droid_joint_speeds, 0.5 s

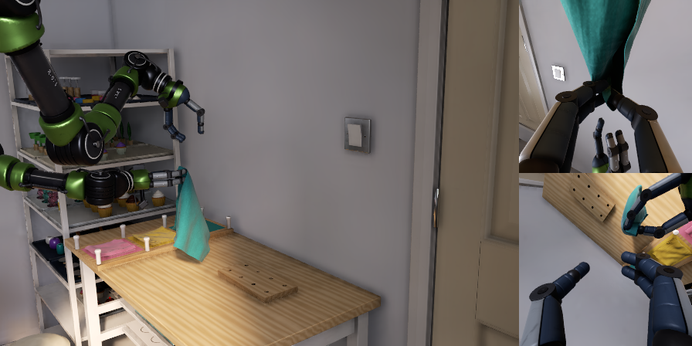R joints -37 24 101 -59 -98 -117, 590 -9 1187, 32 -16 -93, -63 70 -34, 45, tips 0 -32 145, 12 30 146, -12 31 147. L joints -43 -7 89 -95 -63 10, 552 -9 1068, 94 -34 0, 34 94 0, 0, tips 0 6 146, 12 -4 147, -12 -5 148. Torso joints 791. Base. Camera -136 -1302 1383, 59 78 -21, 80 -61 -3

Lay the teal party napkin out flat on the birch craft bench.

[0.04, -0.04, 0.09, 0.05, 0.04, -0.07, 0.54, 0.000, -0.013, 0.000, 0.000, 0.015, 0.000, 0.000, 0.015, 0.000, 0.02, -0.04, 0.12, 0.11, 0.05, -0.18, 1.00, 0.000, 0.000, 0.000, 0.000, 0.000, 0.000, 0.000, 0.000, 0.000, 0.000, 0.000, 0.000, 0.000]
